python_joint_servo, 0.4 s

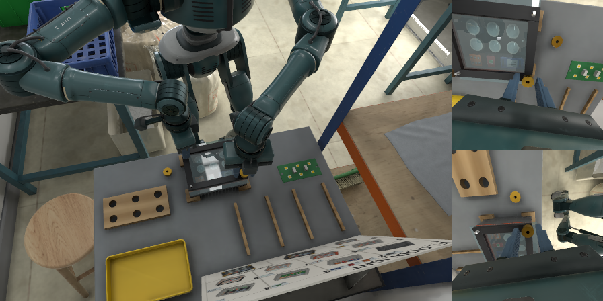R joints 93 62 -102 124 -94 81 156, 368 -238 80, 0 1 -100, -100 6 0, 33. L joints 87 -14 -95 47 -89 85 -139, 503 -123 80, 0 0 -100, 35 94 0, 33. Torso joints 375. Base. Camera 759 -321 738, -44 24 -86, 44 90 3
right.servo_j([1.626, 1.080, -1.786, 2.167, -1.641, 1.411, 2.720])
right.gripper.move(0.033)
left.servo_j([1.519, -0.252, -1.653, 0.827, -1.560, 1.483, -2.419])
left.gripper.move(0.033)
torso.move(0.375)
base.move(0.000, 0.000, 0.000)

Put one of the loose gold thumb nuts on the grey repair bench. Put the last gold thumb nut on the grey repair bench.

right.servo_j([1.625, 1.078, -1.794, 2.164, -1.644, 1.406, 2.251])
right.gripper.move(0.000)
left.servo_j([1.502, -0.256, -1.633, 0.816, -1.587, 1.491, -1.875])
left.gripper.move(0.000)
torso.move(0.378)
